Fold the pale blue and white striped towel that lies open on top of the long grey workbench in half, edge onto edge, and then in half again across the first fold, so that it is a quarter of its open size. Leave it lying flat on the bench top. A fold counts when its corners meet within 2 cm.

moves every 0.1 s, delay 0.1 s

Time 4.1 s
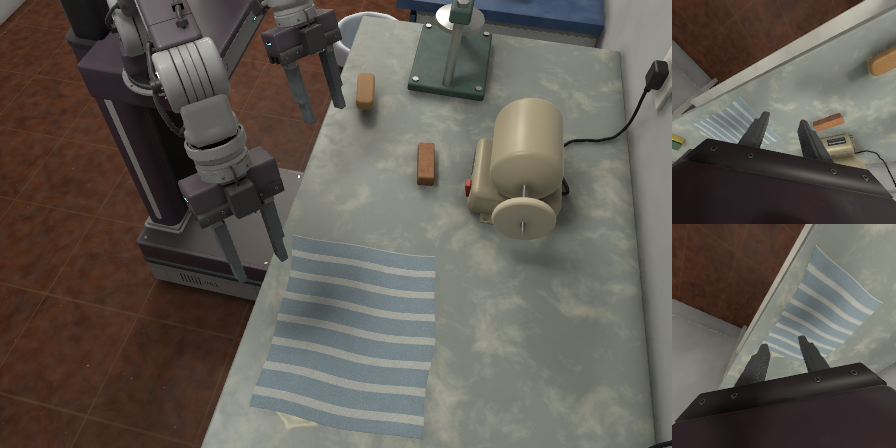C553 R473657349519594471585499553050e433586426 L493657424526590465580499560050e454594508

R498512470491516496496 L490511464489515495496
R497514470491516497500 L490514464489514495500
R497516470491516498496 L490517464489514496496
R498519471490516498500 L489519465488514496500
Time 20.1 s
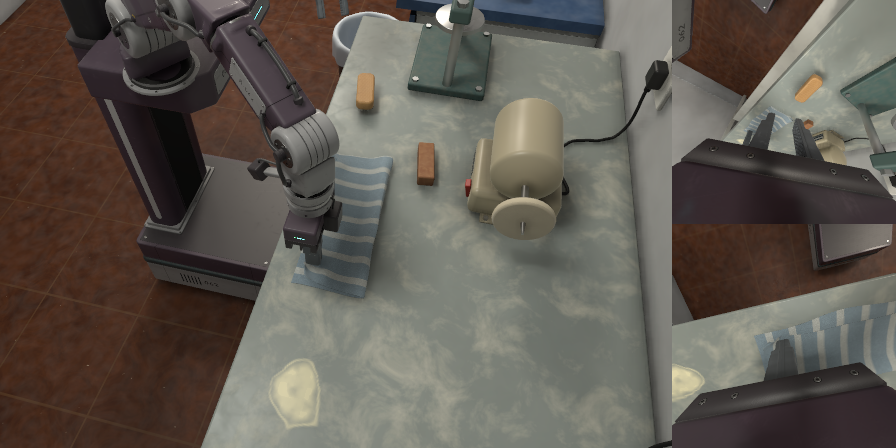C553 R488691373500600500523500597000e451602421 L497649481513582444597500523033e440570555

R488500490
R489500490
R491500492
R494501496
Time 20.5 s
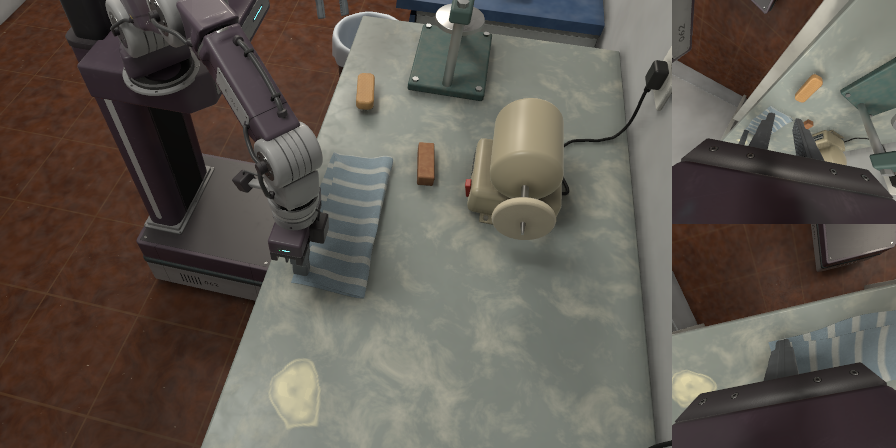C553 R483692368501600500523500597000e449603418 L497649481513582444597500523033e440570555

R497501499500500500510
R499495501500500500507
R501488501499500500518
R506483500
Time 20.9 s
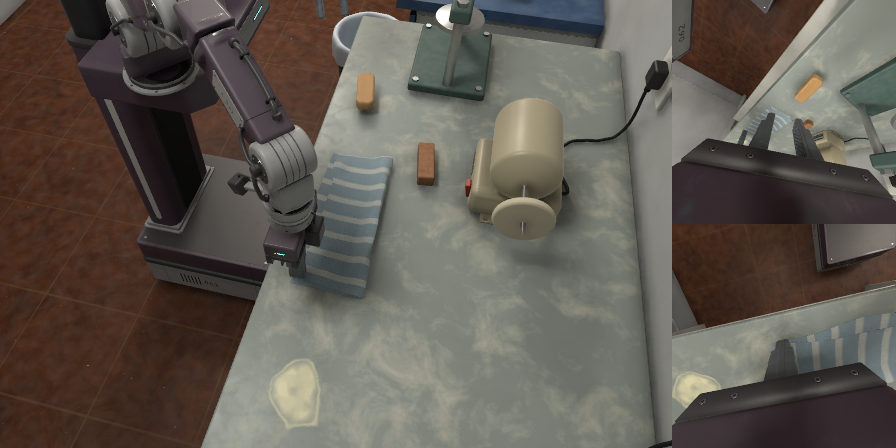C553 R482692367501600500523499597000e448604417 L497649481513582444597500523033e440570555

R511482499500500499534
R515485497501500498500
R517489496501500497517
R519493495501500497500
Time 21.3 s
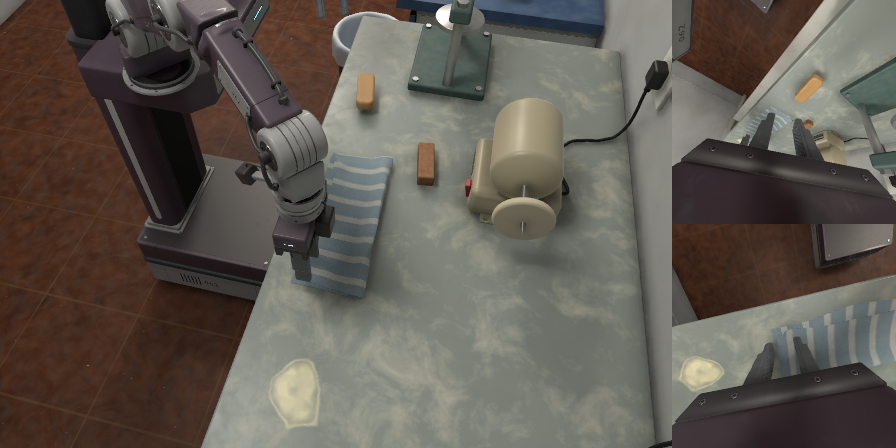C553 R488685366503600500523499597048e449605418 L497649481513582444597500523033e440570555

R519495496501501497500
R512497498
hold
R500499501499500499500
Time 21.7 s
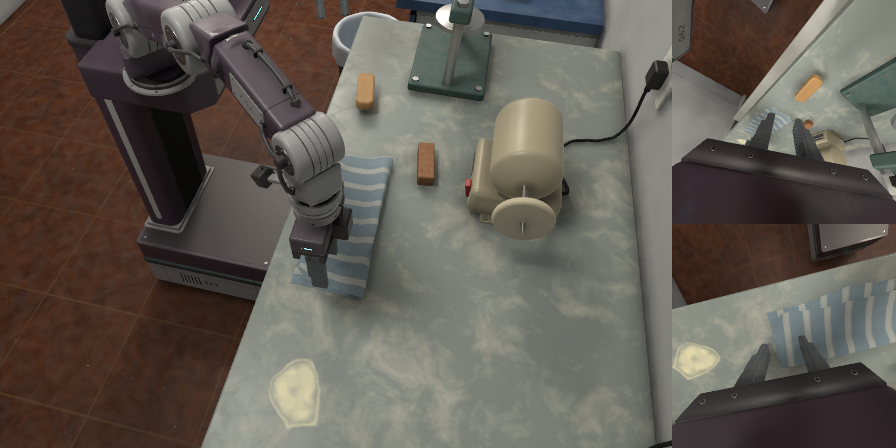C553 R494683365505600502524497597050e452612415 L497649481513582444597500523033e440570555

hold
hold
R498508500500502500500
R497516500501505500500
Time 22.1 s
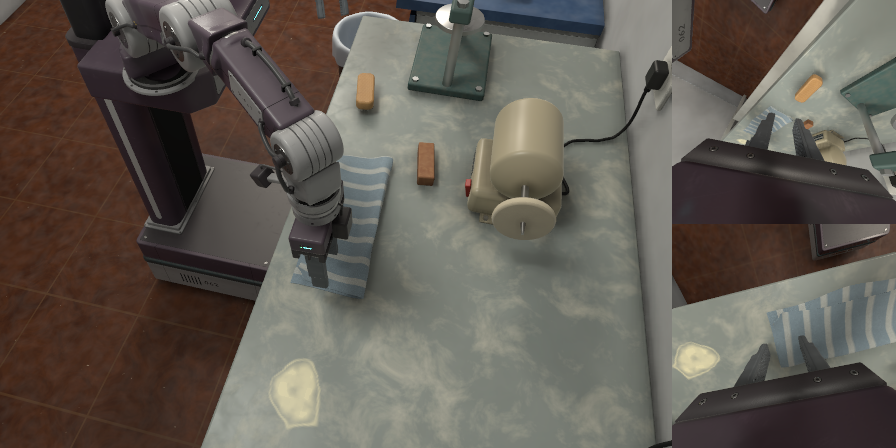C553 R494683365506600501524498597050e452611415 L497649481513582444597500523033e440570555

R498519500
R499516500500502500500
R500511501
R499507502499500500487
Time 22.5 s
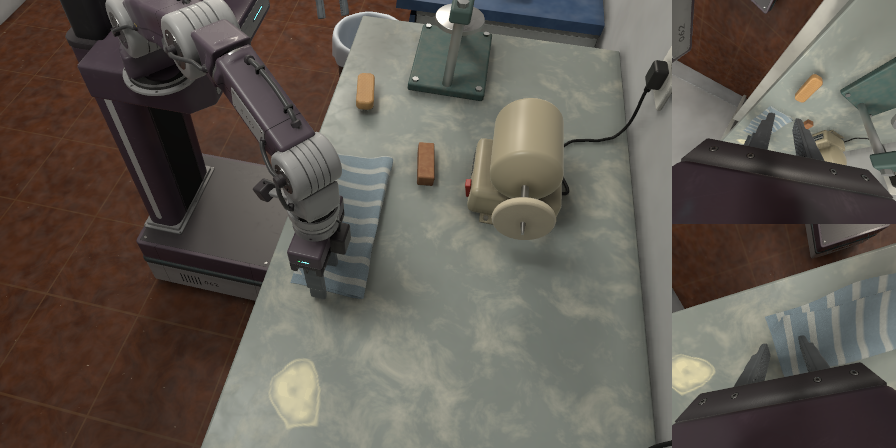C553 R493691364506600502529497596050e452613414 L497649481513582444597500523033e440570555

R500503504
R501500506500500500483
R502500507501500500500
R502501507501500500490
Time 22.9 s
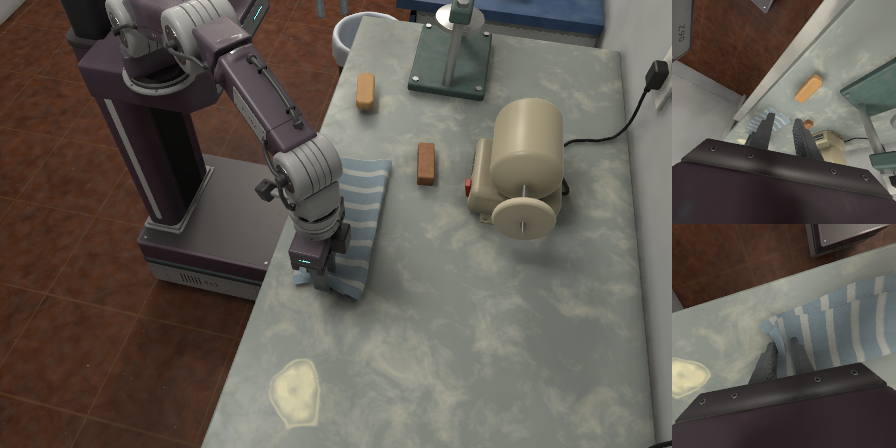C553 R494692366506600501529497596025e453612415 L497649481513582444597500523033e440570555

R502501508501500499490 L500499501
R502501508501500499493
R501501508501500500493
R501501507501500500495
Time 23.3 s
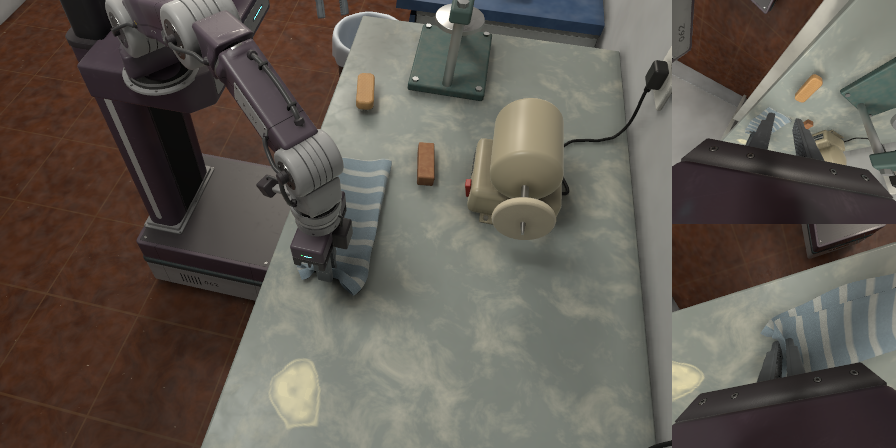C553 R494692368507600503529495596010e453611416 L497649481513582444597500523033e440570555

R501501506501500500495
R501501504
hold
hold
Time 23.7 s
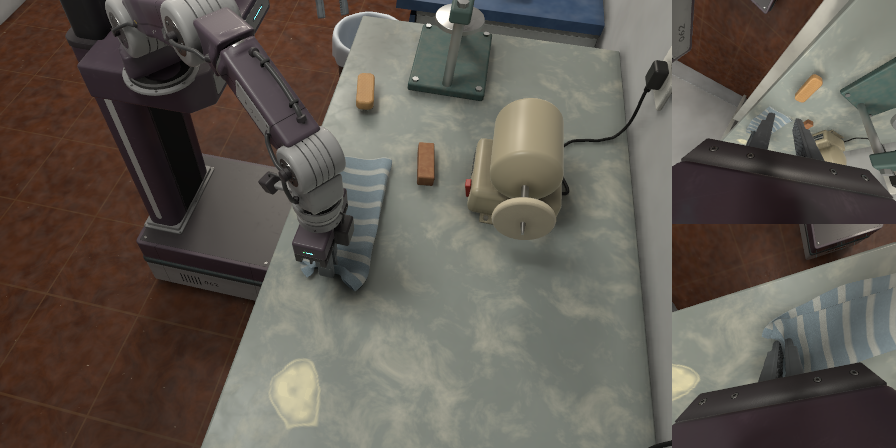C553 R495692370506600504529495596007e453610417 L497649481513582444597500523033e440570555

R500494503
R501486506
R502479508
R501476510
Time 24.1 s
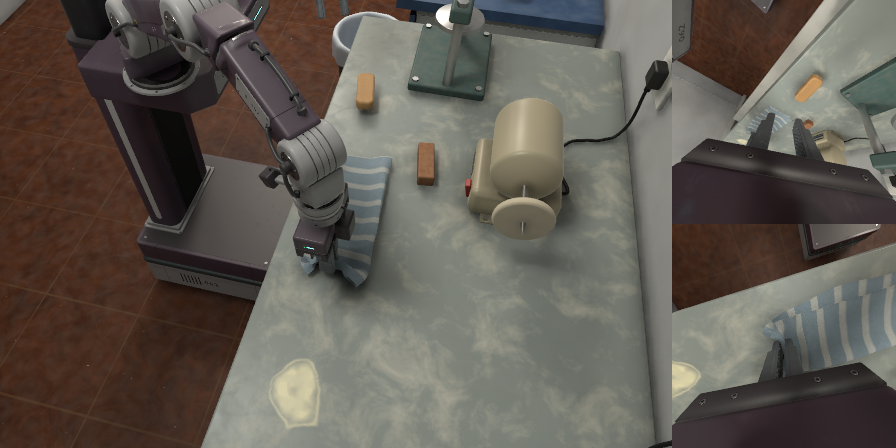C553 R495689371507600504529495596007e453608417 L497649481513582444597500523033e440570555

R501477512
R502478513
R503480514
R502483513
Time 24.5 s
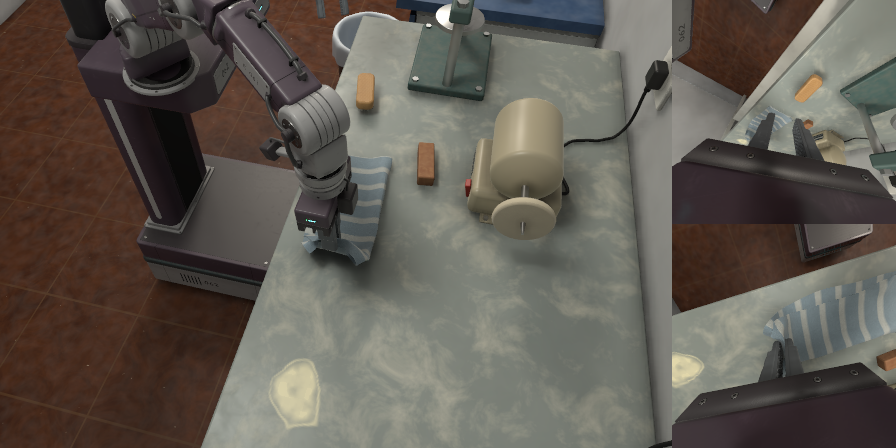C553 R496680376507600503529495596007e452602421 L497649481513582444597500523033e440570555

R501490509
hold
hold
hold
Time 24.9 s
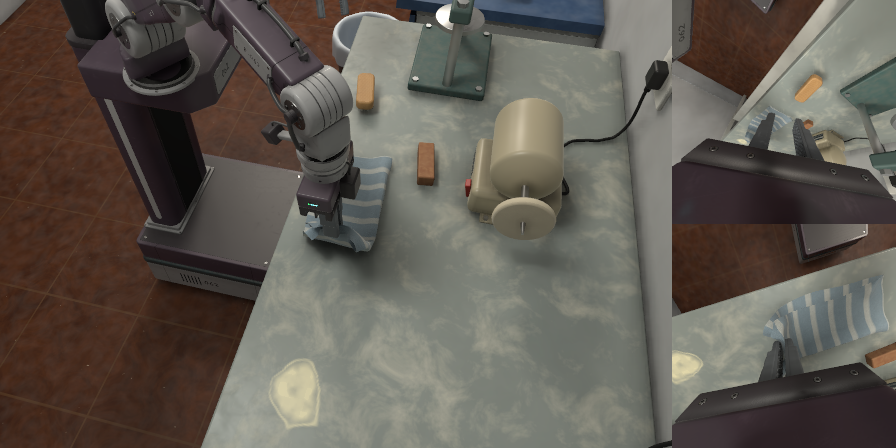C553 R497677378506600504529495596007e451599424 L497649481513582444597500523033e440570555

R501491508499500500500
R503483516497500500500
R505480522496500501500
R506481525496500502500
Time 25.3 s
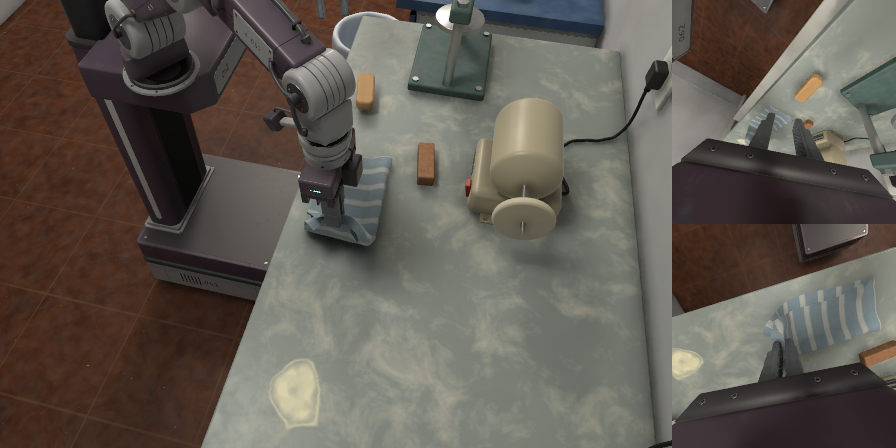C553 R498673382506600501529497596007e451596427 L497649481513582444597500523033e440570555

R506483527496500502500
R507486529495500502500
R507491534493500502500
R508496537493500502500
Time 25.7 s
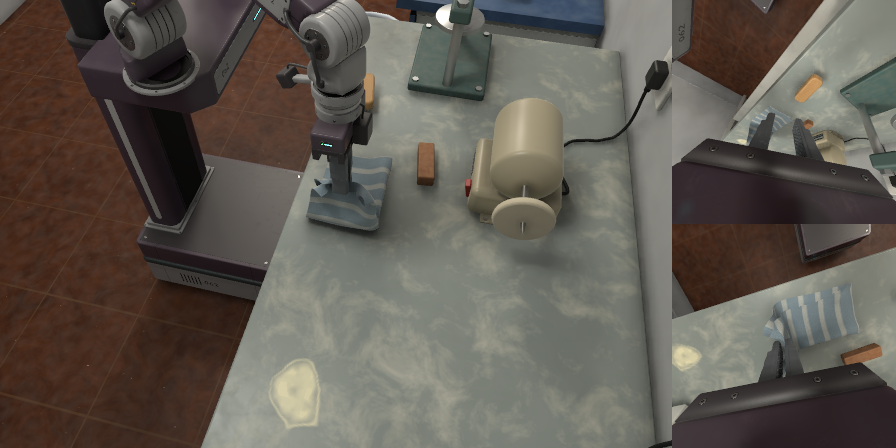C553 R501666394504600493529505596007e450588437 L497649481513582444597500523033e440570555

R508504535493500502500
R507511531493500503500
R506515526494500502500
R505516522495500501500
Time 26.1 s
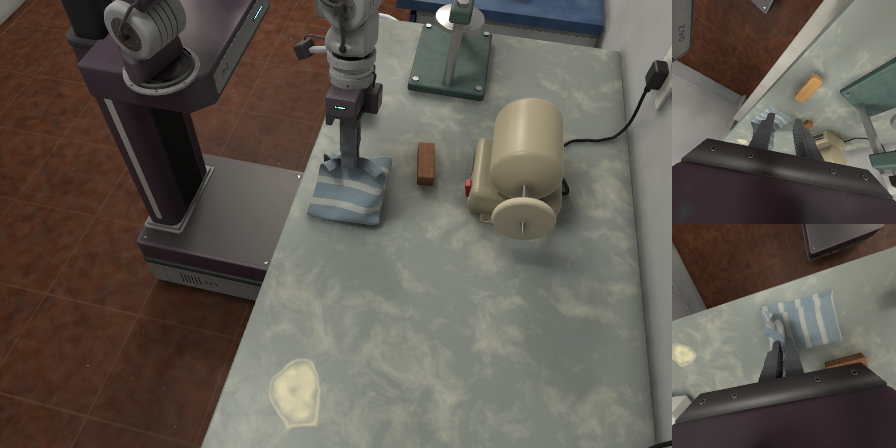C553 R504669408500598482529517594008e450583447 L497649481513582444597500523033e440570555

R504517519496500501500
R503516516497500501500
R501510510
hold
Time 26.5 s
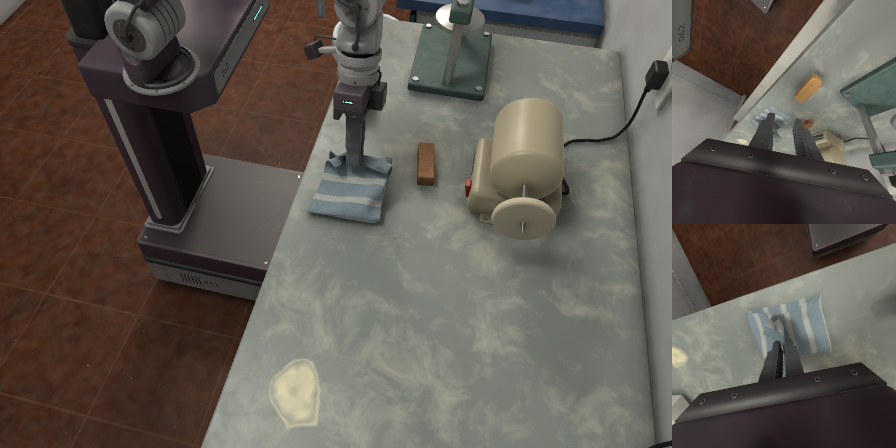C553 R506677415498597476528523593008e453583452 L497649481513582444597500523033e440570555

hold
hold
L493508493501493500503
L487516485501485501500
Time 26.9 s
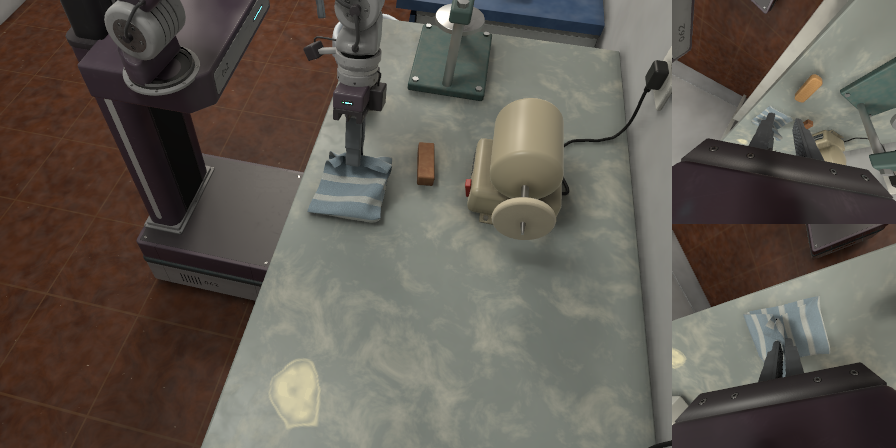C553 R506677415499597477528523593008e453584452 L497649481513582444597500523033e440570555

L484519480501482500500
L484518479501482500500
L485517478500483500500
L486517477500485501500
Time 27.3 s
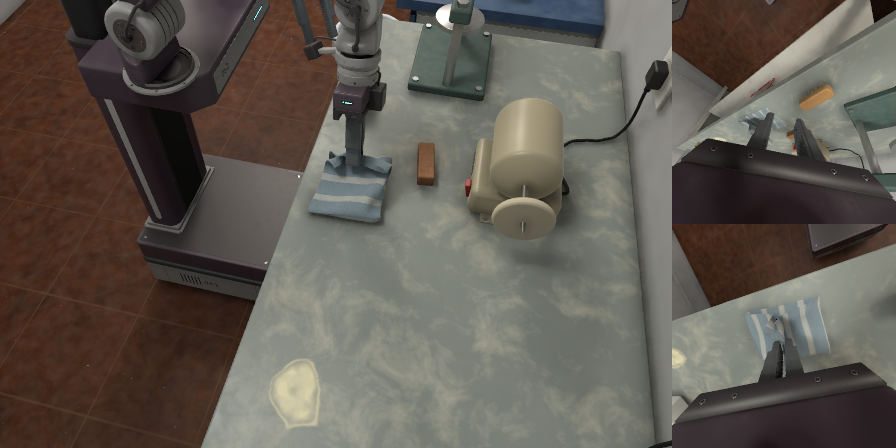C553 R506677415499597477528523593008e453584452 L491658473527583451588499548036e441570553

L485517473499487501505
L485519468499488500500
L485519463499490500500
L486519459498493499500
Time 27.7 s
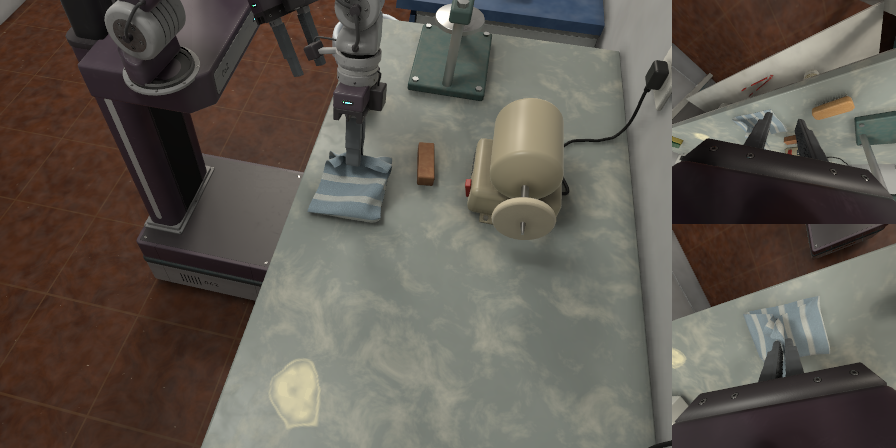C553 R506677415499597477528523593008e453584452 L485666460535583458577499563041e443572541

R500499501 L489517458497497498505
R500499501 L492514459494500496500
L495511461490502493500
L497509463488504491500
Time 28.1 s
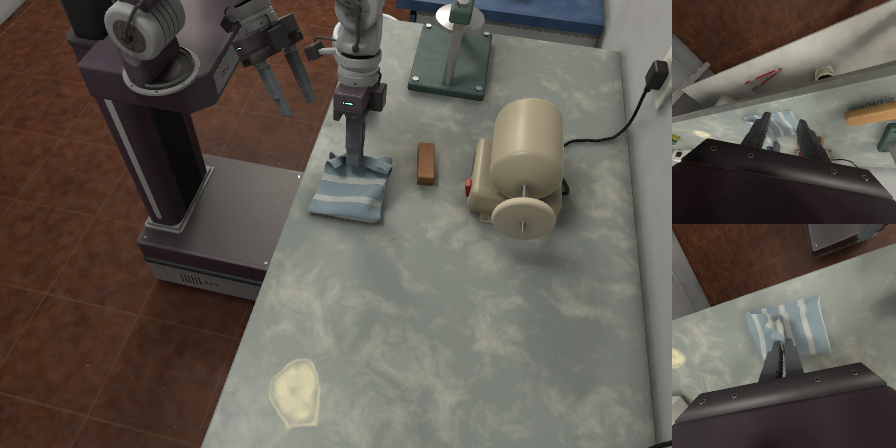C553 R506677415499597477528523593008e453584452 L481673442541579455575499566046e443579524

L498506464487506490503
L499504466487507490500
L500503469487508491500
L501502472487509492500
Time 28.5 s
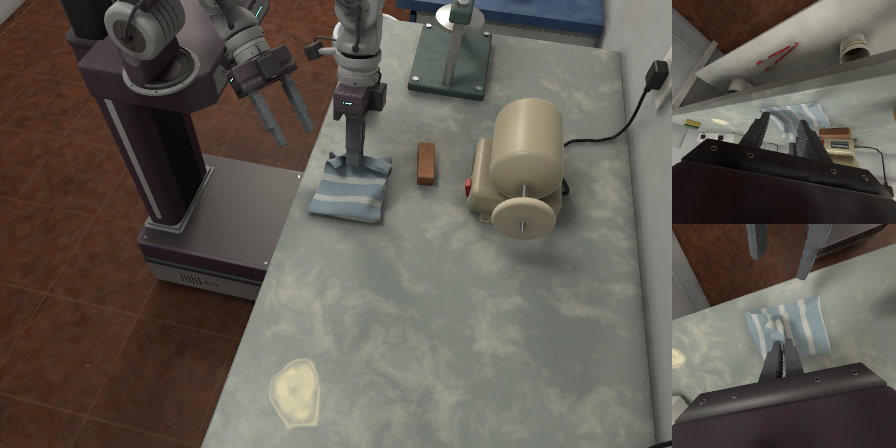C553 R506677415499597477528523593008e453584452 L480677429546566441579499561049e442586513

L501500478489507494500
L500499489493504497500
hold
hold
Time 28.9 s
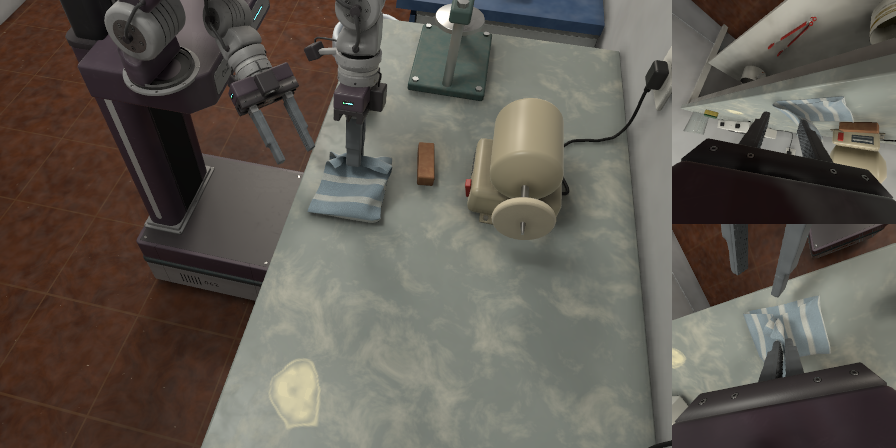C553 R506677415499597477528523593008e453584452 L480678419545553428585500553049e444592508

hold
hold
L506499497
L511499492
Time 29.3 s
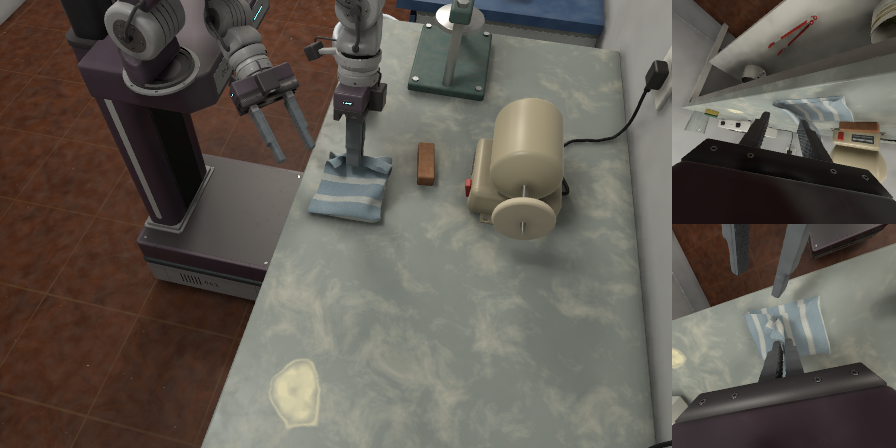C553 R506677415499597477528523593008e453584452 L481678419545553428585500553049e444592508

L512500489
L511500489
L510500489
L508500489
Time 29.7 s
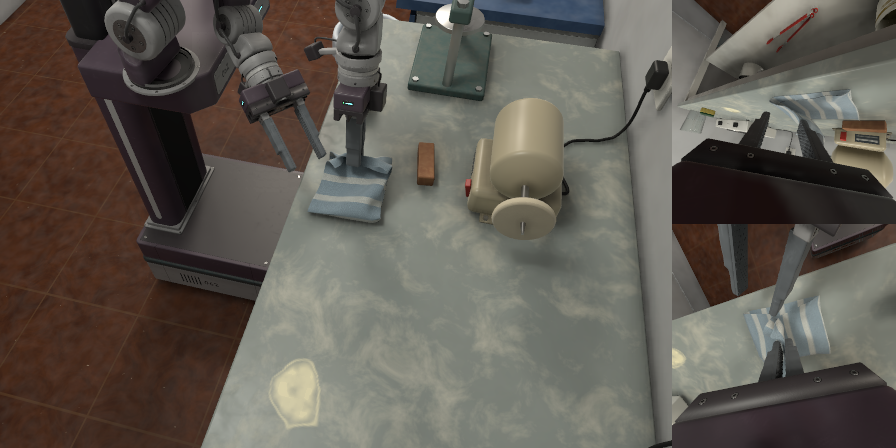C553 R506677415499597477528523593008e453584452 L486678414545553428585500553049e446594506

L506500489
L504500489500500500500
L501501489
L497500490
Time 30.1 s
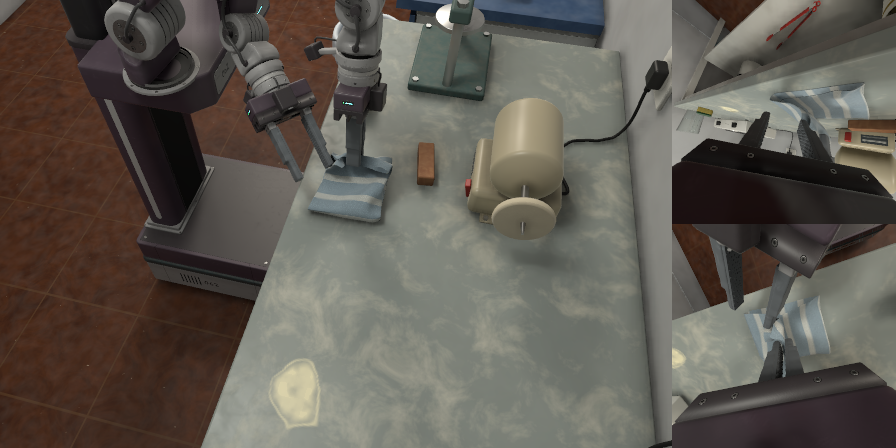C553 R506677415499597477528523593008e453584452 L489679409545553428585500553049e448598503

L493499493
L490497496
L488495499
L488494503
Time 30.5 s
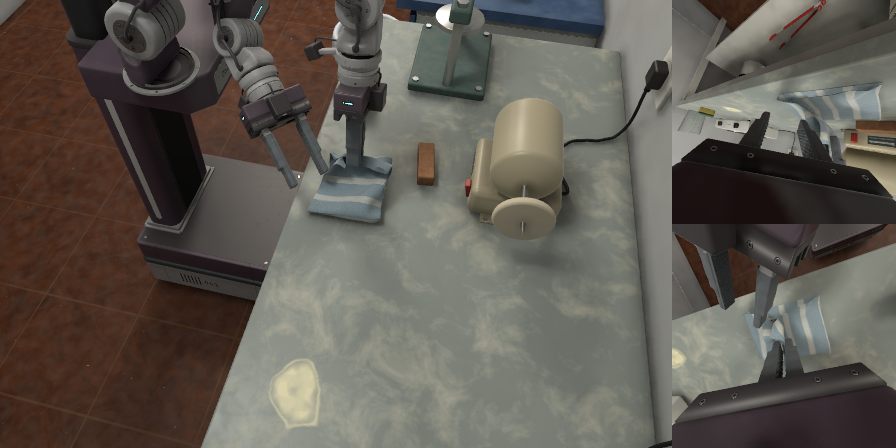C553 R506677415499597477528523593008e453584452 L486679406545553428585500553049e447599502

L488493508
L489493510
L493496507
L497498503
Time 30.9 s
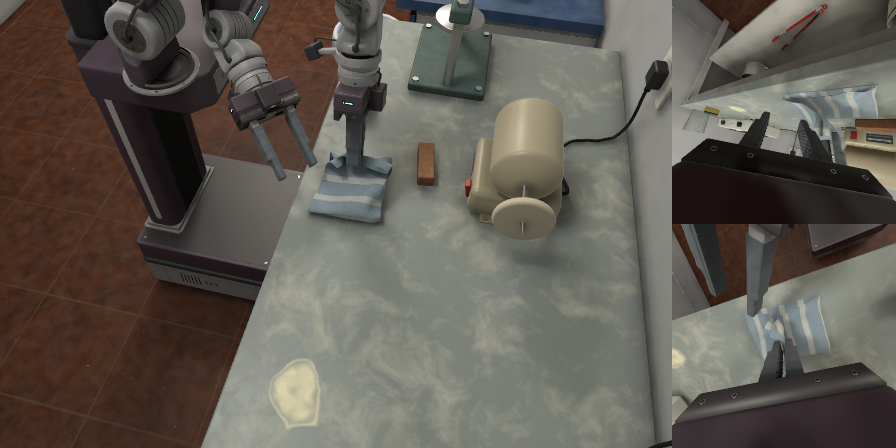C553 R506677415499597477528523593008e453584452 L482676408545553428585500553049e444596503

hold
hold
L500501507
L501502513
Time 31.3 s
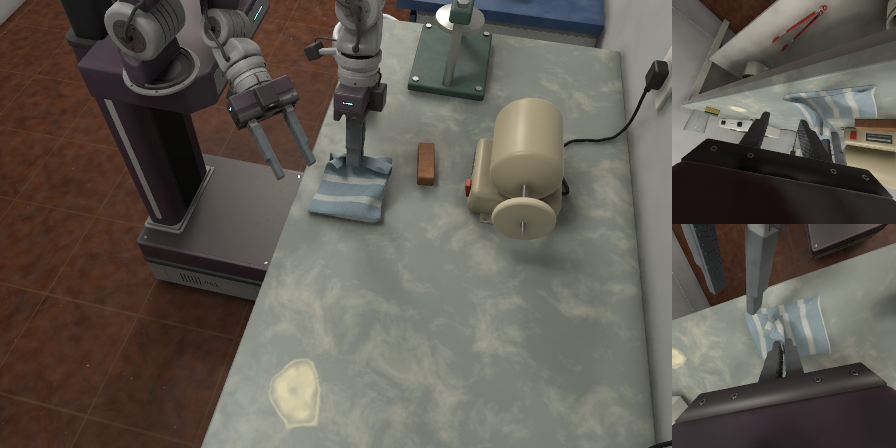C553 R506677415499597477528523593008e453584452 L481676409545553428585500553049e444596504

L504503516500499499500
L507504514
L509504507
L511502500
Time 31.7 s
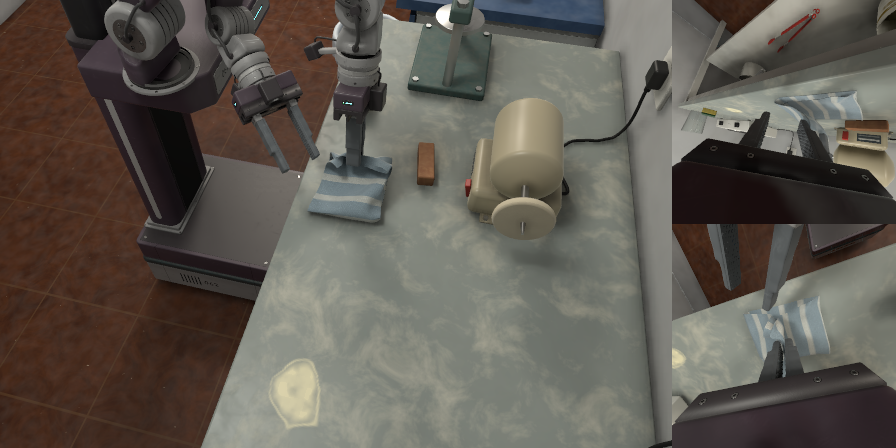C553 R506677415499597477528523593008e453584452 L483678414546553428584500554049e445594505

L509501494
L507500491
L506500490
L505500490
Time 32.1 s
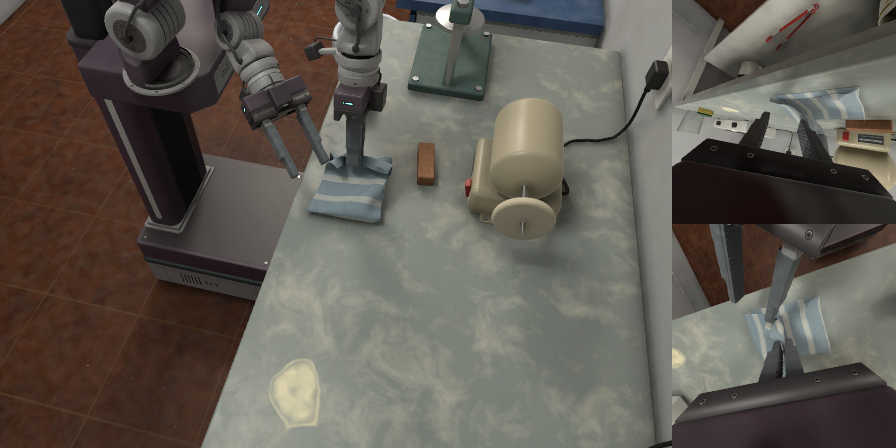C553 R506677415499597477528523593008e453584452 L487679411546553429584499554049e447596504

L504500491
L503500492
L501499495
L499499499
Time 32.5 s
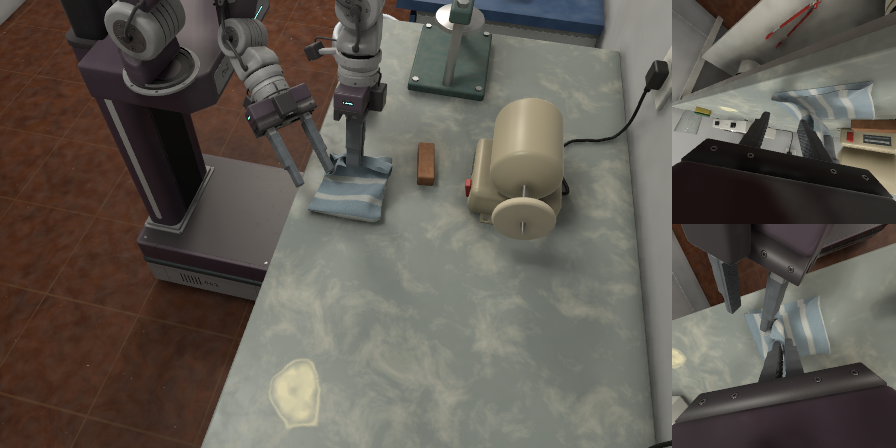C553 R506677415499597477528523593008e453584452 L489679407546553429584499554049e448599502

hold
hold
R500504507 L500503507
R501509513 L501508513
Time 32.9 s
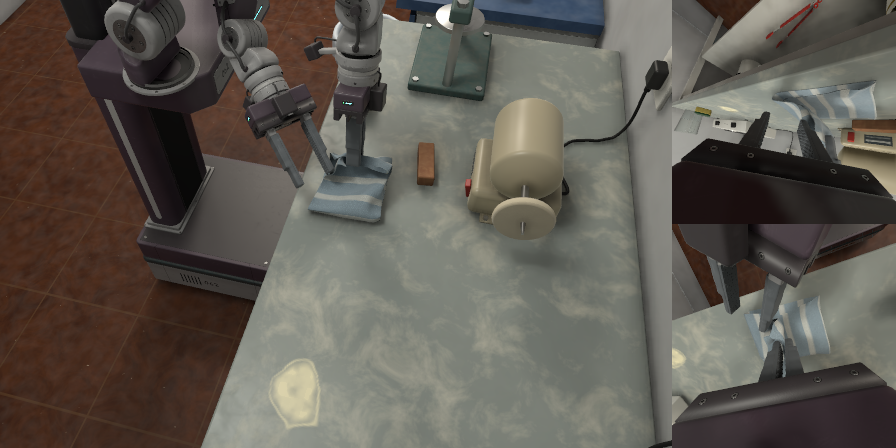C553 R506677415499597477528523593008e453584452 L489679407546553429584499554049e448600502

R501512516 L501511516
R501513515 L501512515
R500514513 L501512513
R500514511 L501512511
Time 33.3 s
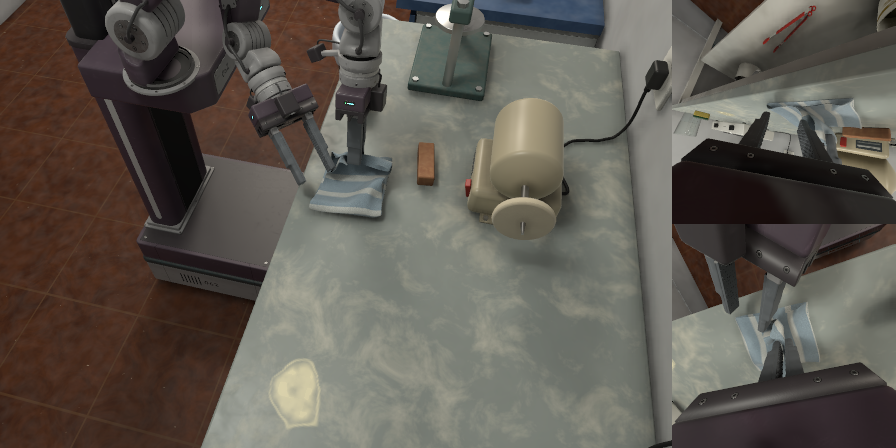C553 R507683421499597477528523593008e455584454 L490684413546553429584500554049e449600502

R500512509 L501510509
R500510506500500500513 L500507507
R500504504
R500499503500500500511
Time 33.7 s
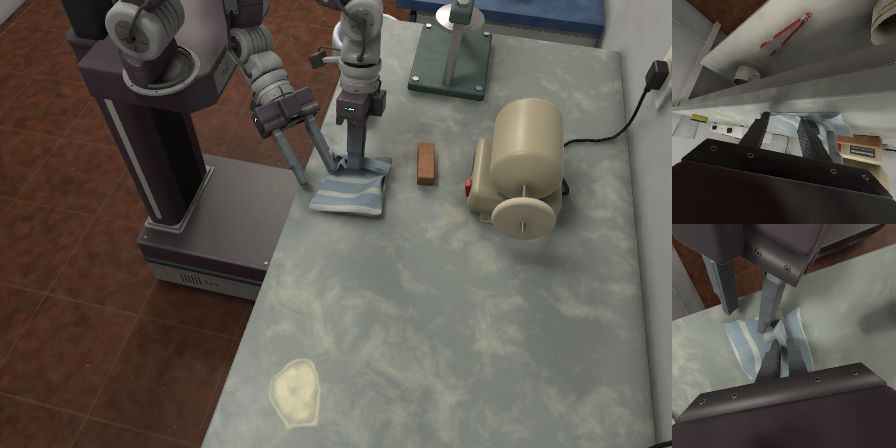C553 R507688424498597477528523593014e457586455 L490688416546553429584500554049e450601501

R500493505
R501489508
R501486509504499498500 L500499501
R501485508508500497500
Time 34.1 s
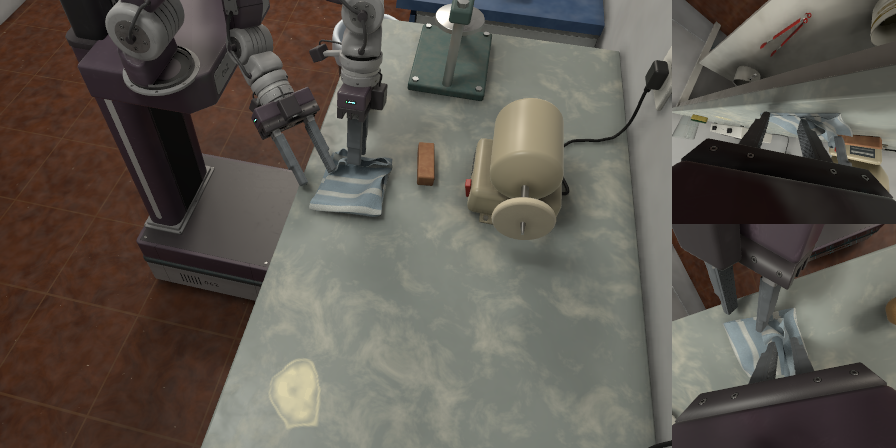C553 R507685426499597477528522593025e457585456 L490689416546553429584499554049e450601501

R501484507510500497500
R502485507510500497500
R501490505507500498500
R500496503
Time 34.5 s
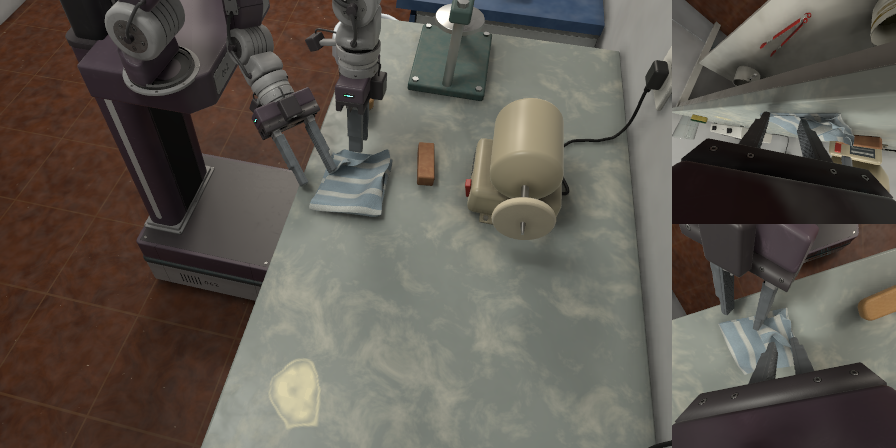C553 R508680429503599489529509595025e453583455 L490689416546553429584499554049e450601501

hold
hold
hold
hold
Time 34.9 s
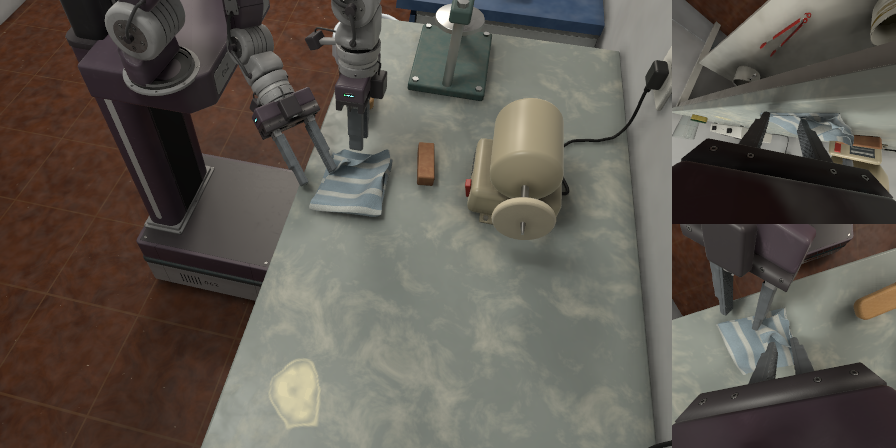C553 R508679429503600492529507596025e452583454 L490689416546553429584499554049e450601501

hold
R498500501
hold
hold
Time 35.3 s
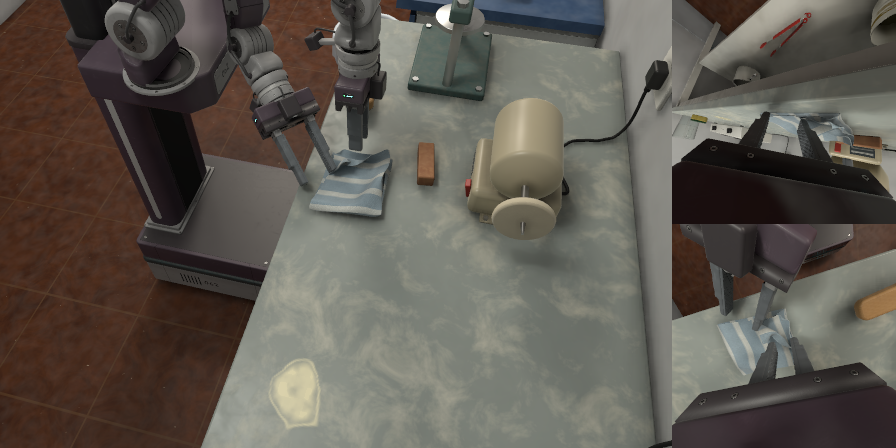C553 R508679429503600492529507596025e452583454 L490689416546553429584499554049e450601501

hold
R497499502503494501500
R495499504506488502500
R493499505507485503500
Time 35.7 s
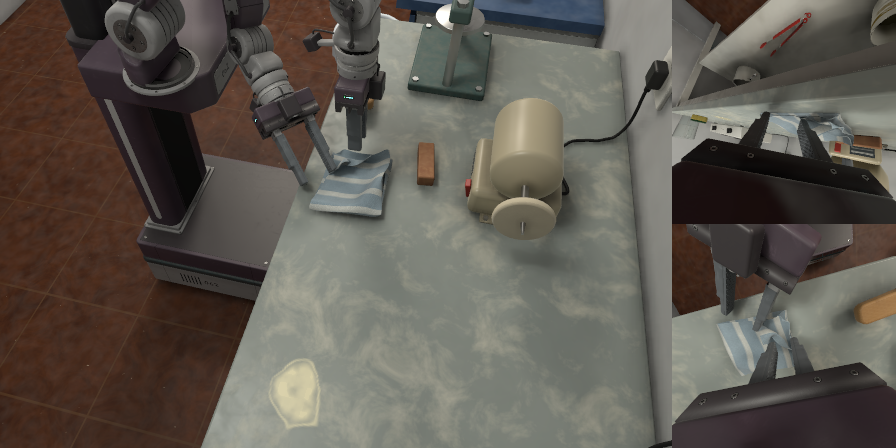C553 R507679429503600494526506596025e452583454 L490689416546553429584499554049e450601501

R493499505508485504500
R493499504508485504500
R493500504507485504500
R493501504506484505500
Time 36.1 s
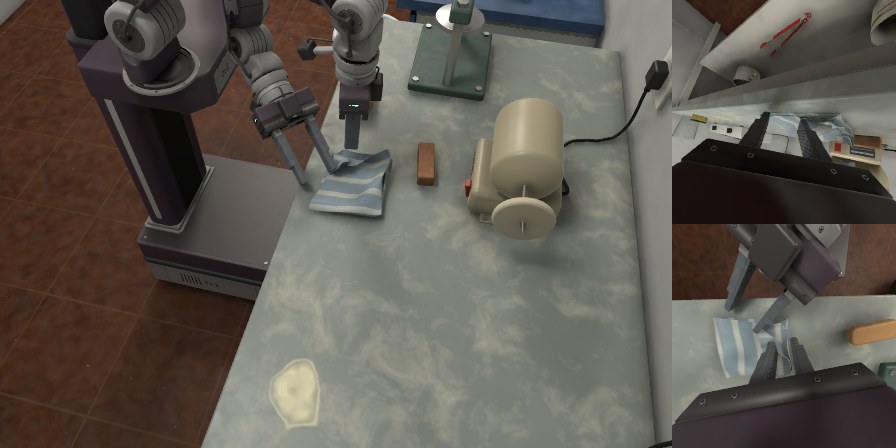C553 R505679431498600505504495600025e453584451 L490689416546553429584499554049e450601501

R493500504506484505500
R493500503506485505500
R493501503506485506500
R494502503506485506500
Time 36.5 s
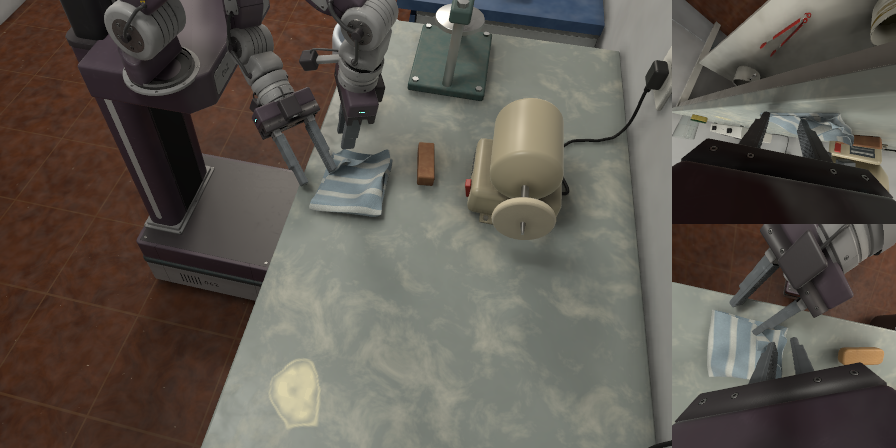C553 R502680432487598513479484596025e457587448 L490689416546553429584499554049e450601501

R494502502505485506500
R495503502504485506500
R496505503504485506500
R497511503503487506500
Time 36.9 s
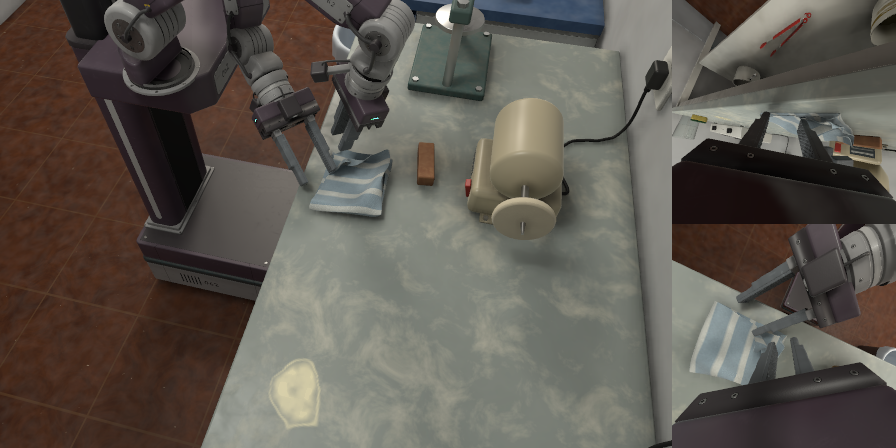C553 R500681432475595516460475588025e462593446 L490689416546553429584499554049e450601501

R498516502502490505500
R499516501501494502500
R499514501
R497508504500500500500
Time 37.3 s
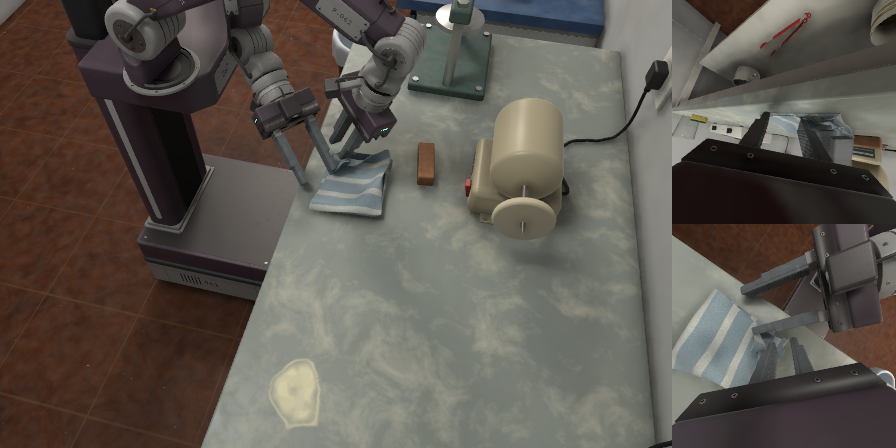C553 R499687433468593516451469582025e467599445 L490689416546553429584499554049e450601501

R497501506
R497497507
R497496508
R496497508
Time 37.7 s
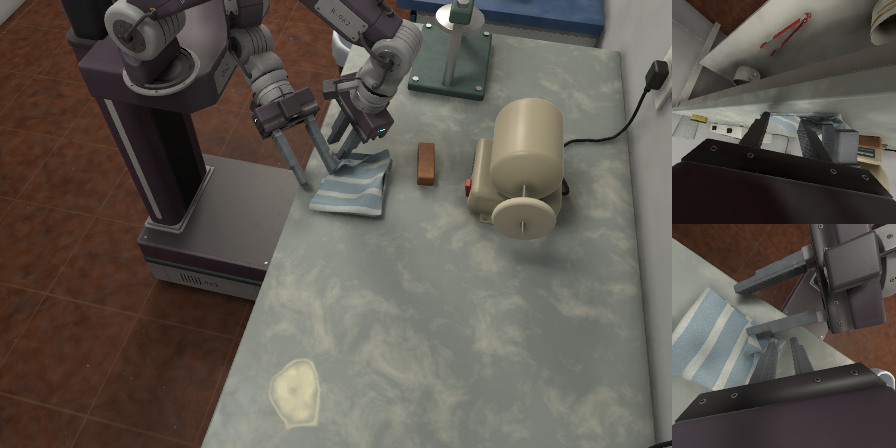C553 R498689435468593516451469581025e467599446 L490689416546553429584499554049e450601501

R496499508
R497501508
R497502507
R498503505
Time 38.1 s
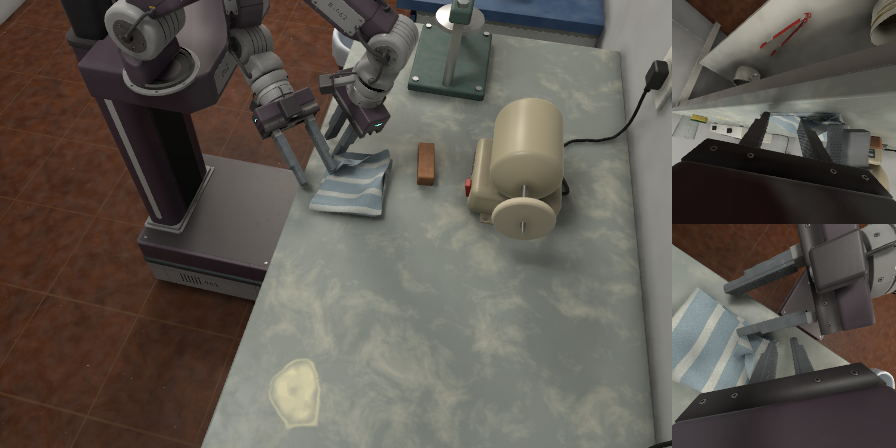C553 R497689438468593516451469582025e466597448 L490689416546553429584499554049e450601501

R499502503
R499501501
R499499501
R501492502
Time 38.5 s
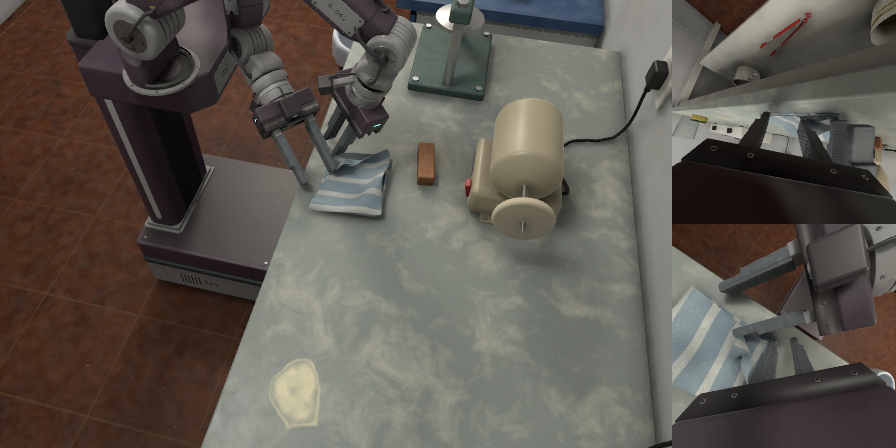C553 R497690438468593516451469582025e466597448 L490689416546553429584499554049e450601501

R504485502
R508482500499500499500
R511481498498500497500
R513482496497501496500
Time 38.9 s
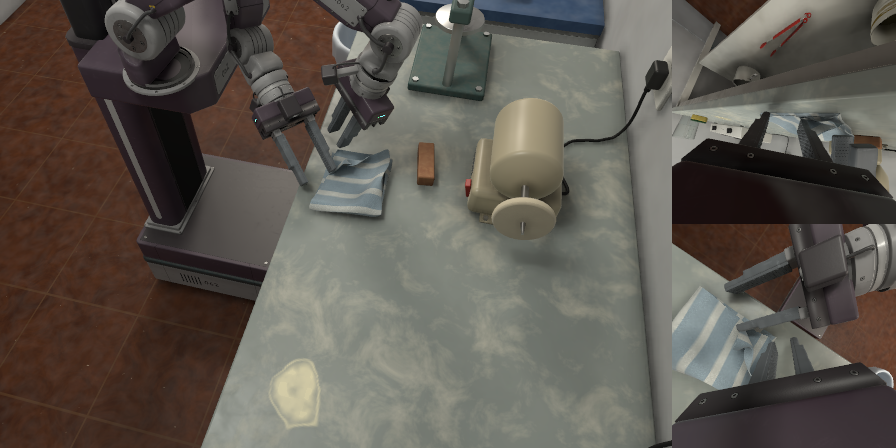C553 R499684438469594515451470582025e466596449 L490689416546553429584499554049e450601501

R514484495497501495500
R509491497
hold
hold
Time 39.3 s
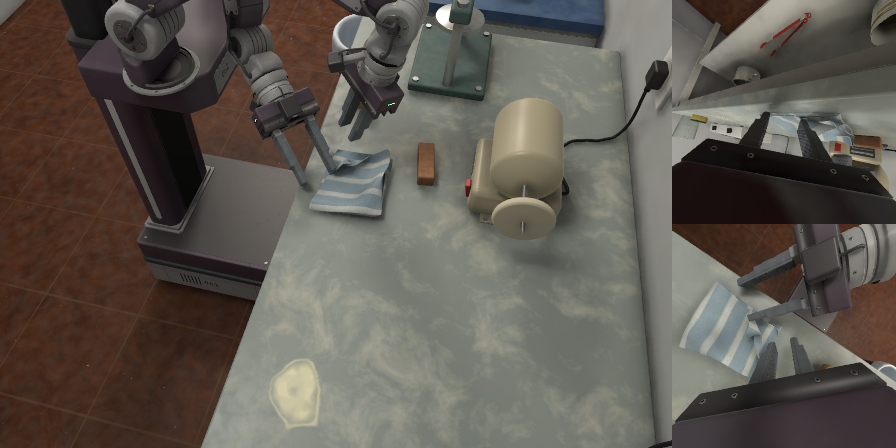C553 R504679437474596512450476583025e465595449 L490689416546553429584499554049e450601501

R499499501
R499499500499500499500 L498498502
R500499498499501498500 L495496507
R500498495499502498500 L492493513
